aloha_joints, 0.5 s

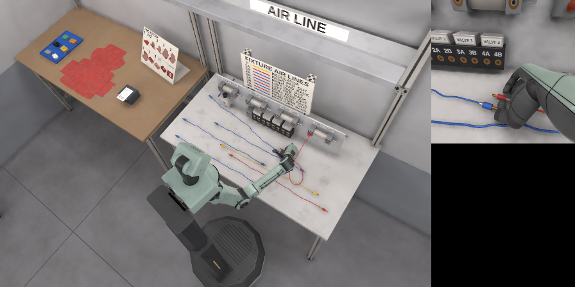R joints 10 14 88 33 -67 -1, 681 49 -2, 2 53 -85, 100 -3 1, 10, tips 23 35 128, 23 77 130, 8 53 90, -14 49 80. Torso joints 698. Base. Camera -129 -599 1925, 24 46 -86, 73 -67 -15
[0.177, 0.253, 1.528, 0.578, -1.173, -0.010, 0.09, 0.023, 0.035, 0.128, 0.023, 0.077, 0.130, 0.008, 0.053, 0.090, -0.014, 0.049, 0.080, 0.698, 0.000, 0.000, 0.000]

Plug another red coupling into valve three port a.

[0.177, 0.253, 1.522, 0.580, -1.168, -0.013, 0.04, 0.023, 0.039, 0.129, 0.024, 0.072, 0.130, 0.008, 0.053, 0.090, -0.014, 0.049, 0.080, 0.698, 0.000, 0.000, 0.000]
